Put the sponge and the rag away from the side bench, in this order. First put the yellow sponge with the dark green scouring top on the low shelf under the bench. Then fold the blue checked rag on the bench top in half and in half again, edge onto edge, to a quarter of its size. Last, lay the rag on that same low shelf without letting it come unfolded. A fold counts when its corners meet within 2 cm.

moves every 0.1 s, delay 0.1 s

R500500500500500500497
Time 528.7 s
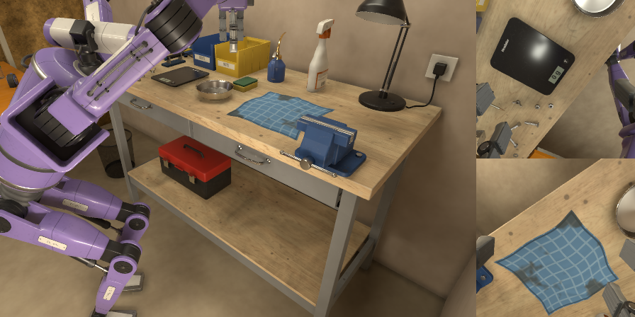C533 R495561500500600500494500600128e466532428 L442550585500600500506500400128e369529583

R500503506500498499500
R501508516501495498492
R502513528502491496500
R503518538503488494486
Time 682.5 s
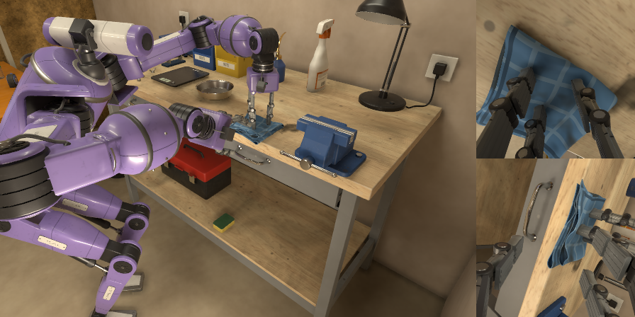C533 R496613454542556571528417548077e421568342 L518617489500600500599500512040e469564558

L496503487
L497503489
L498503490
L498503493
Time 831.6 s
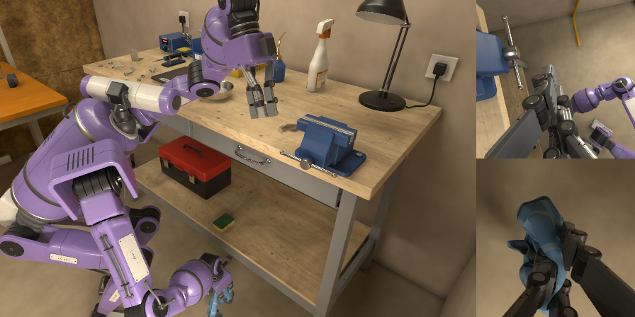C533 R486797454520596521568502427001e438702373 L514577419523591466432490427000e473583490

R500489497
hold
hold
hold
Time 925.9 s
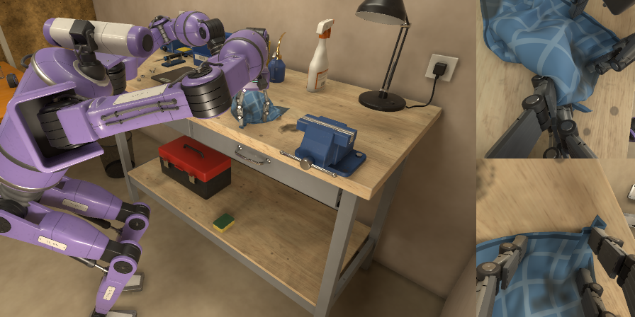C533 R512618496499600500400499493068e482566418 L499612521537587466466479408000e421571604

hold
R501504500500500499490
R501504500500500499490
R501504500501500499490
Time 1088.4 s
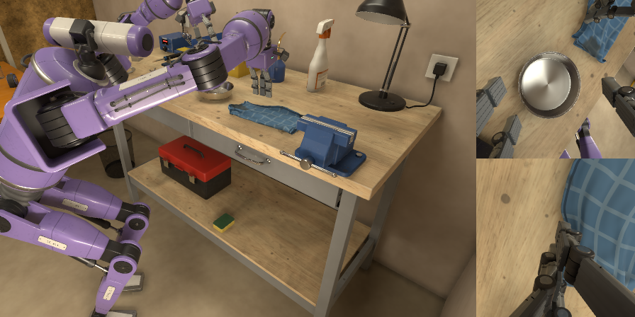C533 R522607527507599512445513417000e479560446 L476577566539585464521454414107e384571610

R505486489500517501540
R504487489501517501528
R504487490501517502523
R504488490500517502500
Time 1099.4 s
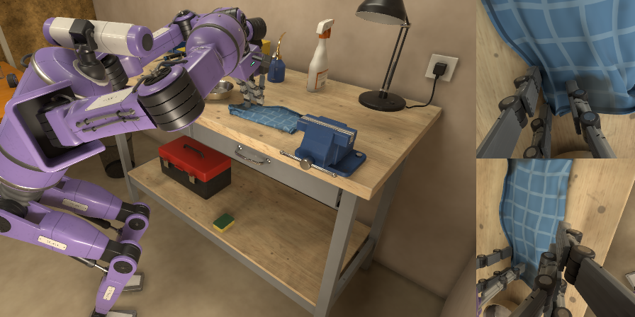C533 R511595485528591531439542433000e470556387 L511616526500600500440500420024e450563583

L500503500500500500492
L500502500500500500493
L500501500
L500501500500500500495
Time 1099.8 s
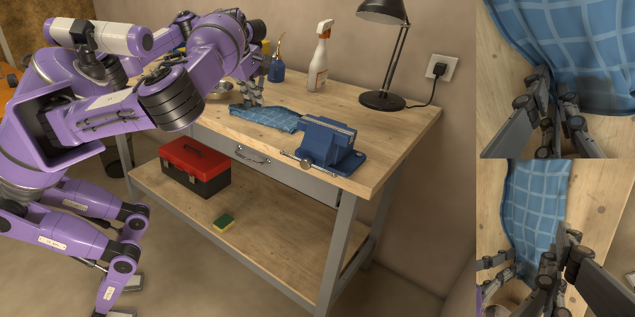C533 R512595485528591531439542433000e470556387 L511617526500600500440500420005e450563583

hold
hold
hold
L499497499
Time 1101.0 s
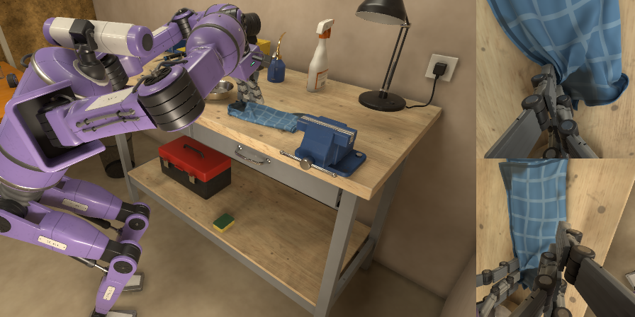C533 R512595485528591531439542433000e470556387 L507612523500600500440500420000e449561583

hold
L500500500
hold
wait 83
L502500502498500502500
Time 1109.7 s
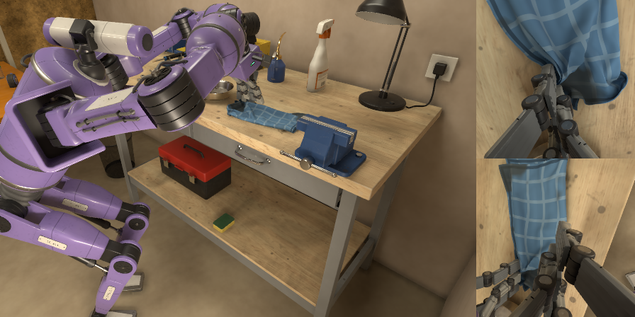C533 R512595485528591531439542433000e470556387 L506612523500600500440500420000e449561584

L505501506496500503500
R500500501 L507502509494500505500
L508502511493500506500
L509502512493500506500
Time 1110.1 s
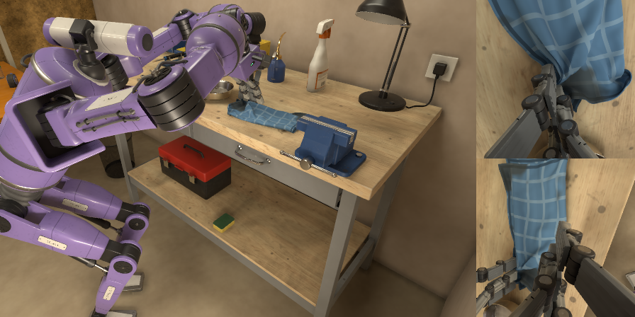C533 R511595485528591531439542433000e470556387 L508612526494600493440491421000e449563584

L509502512493500506500
L508503511493500506500e504503498
L508504510494500506500
L508504509494500505500
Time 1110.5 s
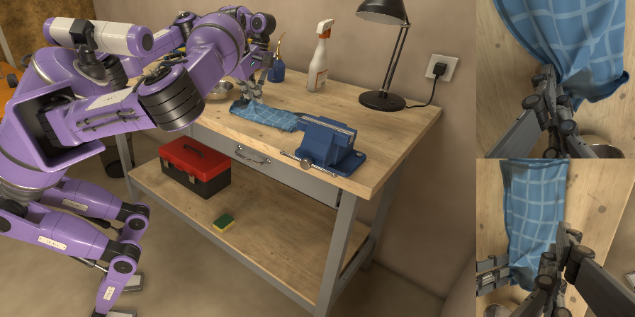C533 R511595485528591531439542433000e470556387 L512613531484597482442476422000e450565584

L507505509495500505500
L506506508496500504500
L504507506497500502500
L502506503
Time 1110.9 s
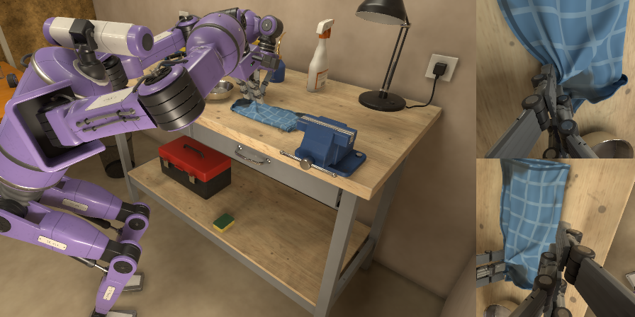C533 R511595485528591531439542433000e470556387 L515616535477594475443466425000e452568583

L501504501
hold
hold
hold
L500500500500500501500
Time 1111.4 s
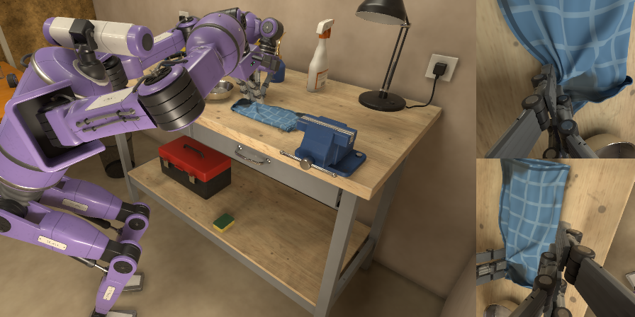C533 R511595485528591531439542433000e470556387 L515617535477594475443466425000e452569583

hold
hold
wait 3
L500501501
hold
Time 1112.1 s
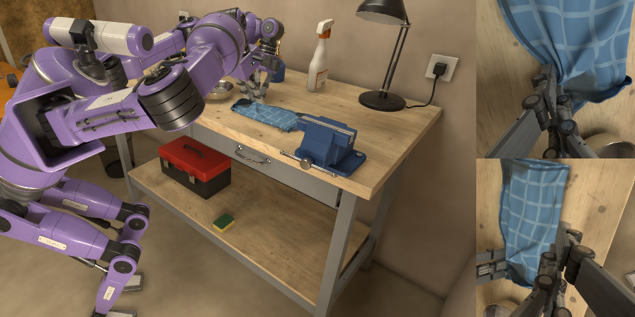C533 R511595485528591531439542433000e470556387 L515617535476594475444466425000e453569583

L500502500
hold
hold
L500501500
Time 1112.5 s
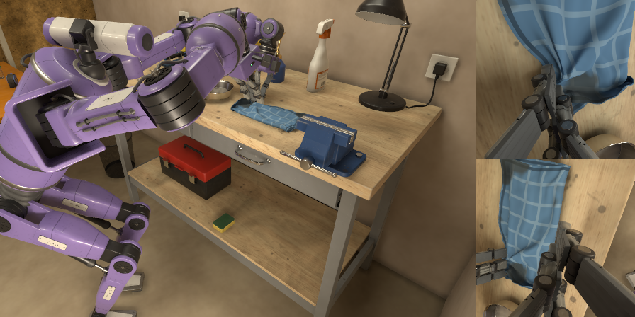C533 R511595485528591531439542433000e470556387 L515618535476594475444466425000e452569583

L500502500
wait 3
L500501500
hold
L500502500
hold
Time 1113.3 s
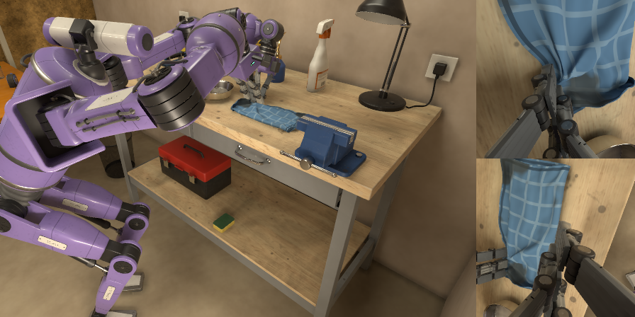C533 R511595485528591531439542433000e470556387 L515618535477594475444466425000e452569583

hold
hold
L500502500
hold
hold
hold
hold
hold
hold
hold
hold
hold
hold
hold
hold
hold
hold
hold
hold
hold
hold
hold
hold
hold
hold
hold
hold
hold
hold
hold
hold
hold
hold
L500503500
hold
L500502500
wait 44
R500504508500504501500
R499508517501509502500
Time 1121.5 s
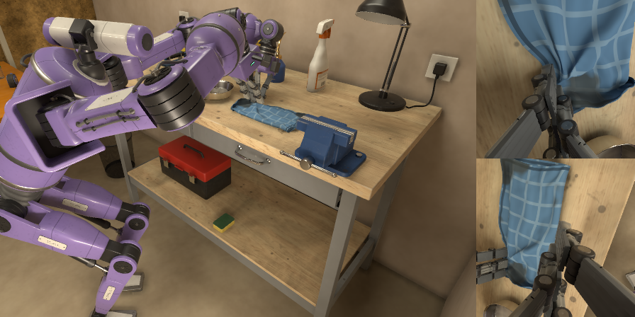C533 R511595485528591531438542434000e470556387 L515618535477594474444466425000e452569583

R499511527501513502500
R499513532501516503500e511494533
R498515535501517504500e510493536
R498515535501517503500 L500503500
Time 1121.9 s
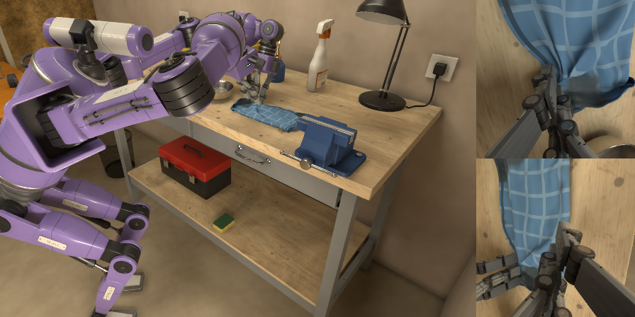C533 R511600497530592526424539449000e474555398 L515618535477594475444466425000e452569583

R499515533501516503500
R500516530501514503500
R501515522501509502500
R503514515501504500500
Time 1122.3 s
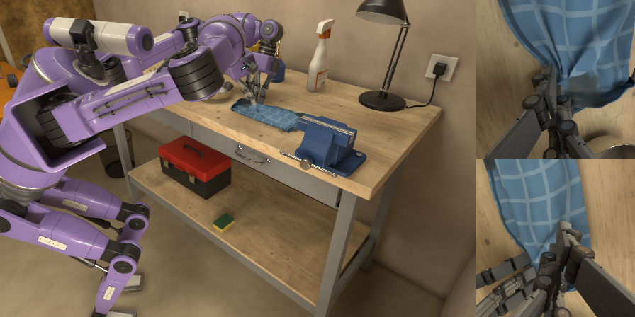C533 R510607511531593520412536468000e478554414 L515618535477594474444466425000e452570583

R504513511
R503514509 L500502500
R501513506
R499511503
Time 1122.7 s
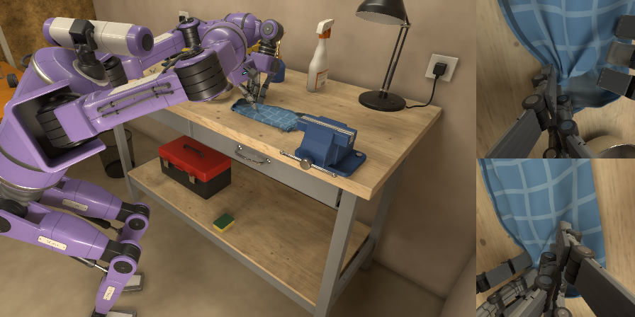C533 R512613516531593520412536470000e480557420 L515618535477594474444466425000e452570583

R495508500
R492506498
R490503497
R488501497
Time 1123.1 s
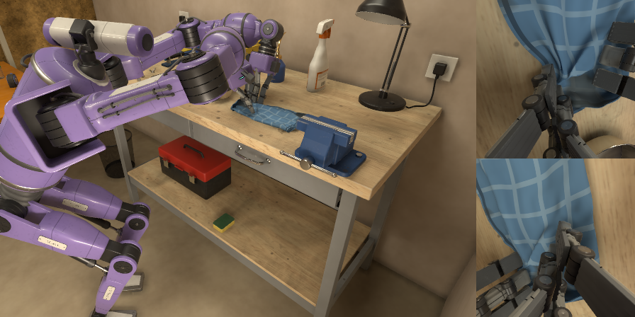C533 R509616516531593520412536470000e480558420 L515618535477594474444466425000e452570583

R488500497
R488500496
R488500496
R488500497 L500503500
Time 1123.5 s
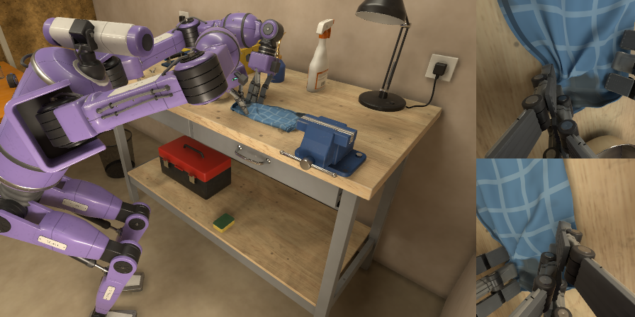C533 R503616514532593520412537470000e480557418 L515618535477594474444466425000e452570583

R488500496e497493497
R488500495e497494495 L500502500
R488500495
R489501494
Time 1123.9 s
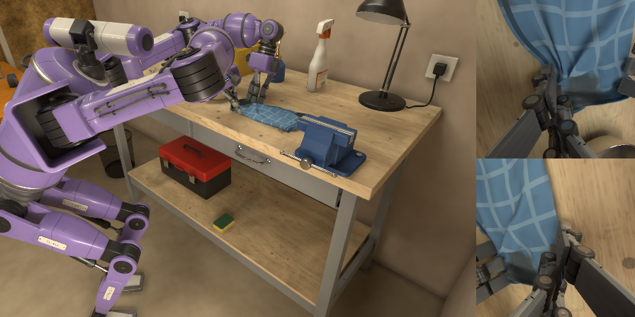C533 R498616512532593520412537470000e479555416 L515618535477594474444466425000e452570583

R489500494
R489500494e497494495
R488500495e488473498
R488500495e478454501 L500503500
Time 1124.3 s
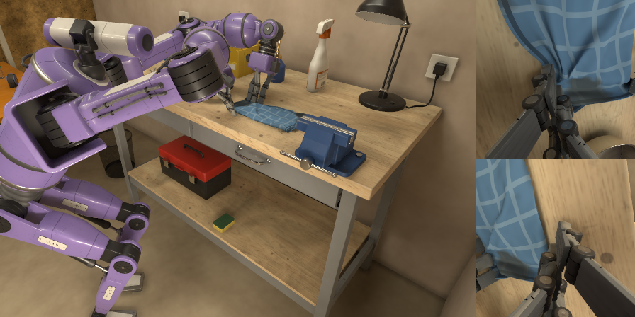C533 R493617510531593520412536470000e478554413 L515618535477594474444466425000e452570583

R488500494e471447504
R490497493e468450505
R492490492e479472498
R494483492e495496487
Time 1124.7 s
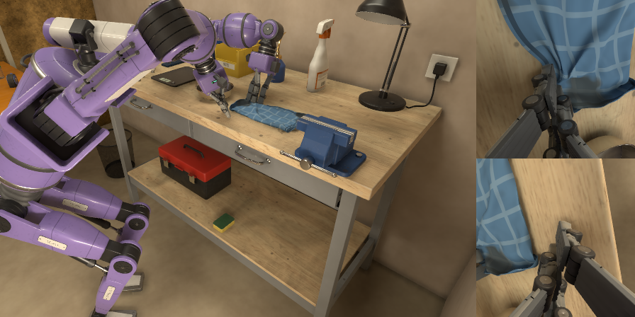C533 R488615507532593520412537470000e466533415 L515618535477594474444465425000e452570583

R503478487501496500500e504513474
R513473482501492500500e507522464
R523471476502490499500e508531459
R529472475502488498500e506533459
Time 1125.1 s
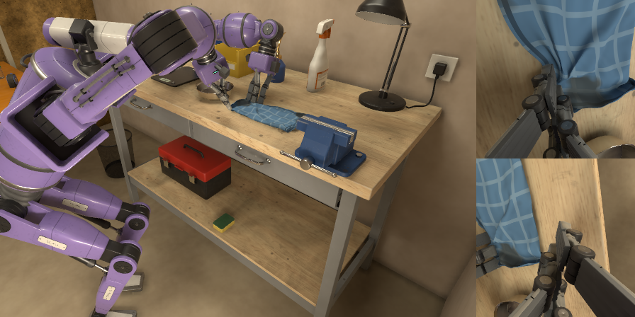C533 R490604500530592524415538464000e466536404 L515618535477594474444466425000e452570583

R527477477502489499500e501524469
R520483483501492499500e498512481
R511491491500496499500
hold
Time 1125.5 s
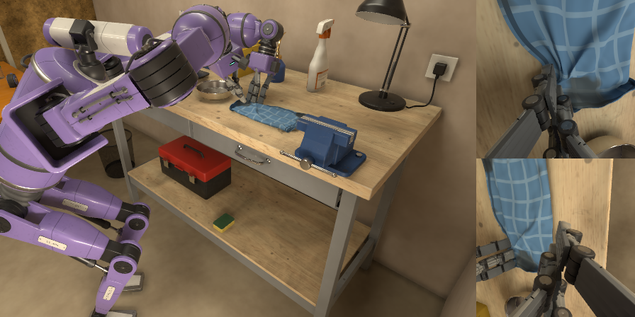C533 R500595492528591531421540453000e467546391 L515618535477594474444466425000e452570583

R501500500 L500502500
hold
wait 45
L501501500
L501500501
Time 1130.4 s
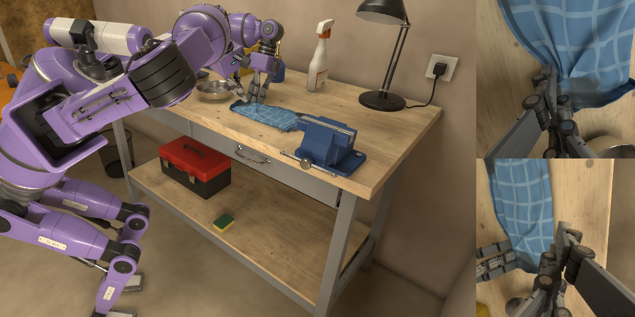C533 R501595491528591531422540453000e467546390 L515618535477594474444466425000e452570583

L501498501
L500497501500500500510
L501497501500500500508
L501498501500500500515
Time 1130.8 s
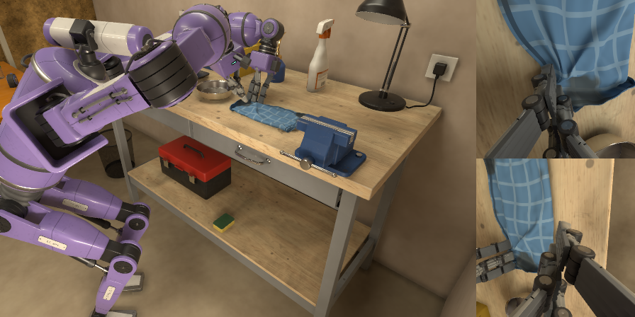C533 R501595491528591531422540453000e467546390 L516617536476594475444466425000e453569583

L502497502
L503497503500500500516
L503497503
L502498502
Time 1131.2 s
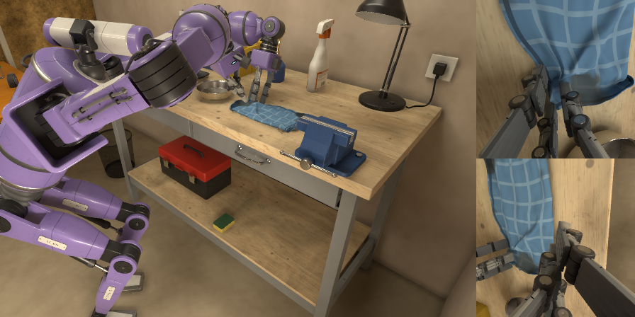C533 R501595491528591531422540453000e467546390 L517616537477594474444465425017e453569582

hold
L500499500
L501494501
L501489501500500500503
